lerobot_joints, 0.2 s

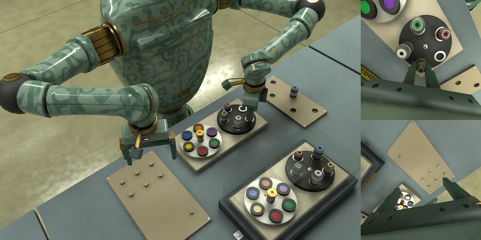R joints 129 62 -114 116 -109 106 -133, 431 -298 1042, 0 0 -100, -49 -87 0, 108. L joints 97 31 -99 117 115 -98 -27, 405 97 916, -1 -1 -100, -60 80 0, 23. Torso joints 302. Camera 936 -494 1764, -58 34 -74, 58 81 -8
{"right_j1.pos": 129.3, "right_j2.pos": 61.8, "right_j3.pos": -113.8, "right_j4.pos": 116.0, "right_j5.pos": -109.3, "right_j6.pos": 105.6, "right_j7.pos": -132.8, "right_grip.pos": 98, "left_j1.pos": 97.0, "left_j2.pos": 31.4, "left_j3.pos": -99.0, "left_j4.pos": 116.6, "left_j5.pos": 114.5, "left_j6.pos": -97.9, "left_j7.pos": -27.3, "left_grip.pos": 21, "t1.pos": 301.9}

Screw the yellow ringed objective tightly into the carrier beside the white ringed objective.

{"right_j1.pos": 129.2, "right_j2.pos": 61.8, "right_j3.pos": -113.8, "right_j4.pos": 116.0, "right_j5.pos": -109.3, "right_j6.pos": 105.6, "right_j7.pos": -132.8, "right_grip.pos": 98, "left_j1.pos": 94.9, "left_j2.pos": 31.6, "left_j3.pos": -96.5, "left_j4.pos": 116.3, "left_j5.pos": 115.0, "left_j6.pos": -100.7, "left_j7.pos": -45.9, "left_grip.pos": 15, "t1.pos": 302.0}
